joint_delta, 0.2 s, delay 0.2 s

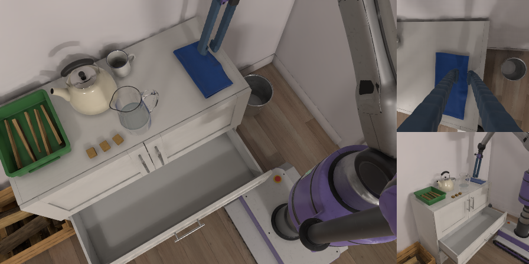R joints 2 49 94 23 40 -18, 791 69 898, 1 24 -97, -3 -97 -24, 30. Torso joints 255. Camera 94 528 2021, 32 -19 -93, -50 -87 1

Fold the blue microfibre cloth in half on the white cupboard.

R528499495514521464500
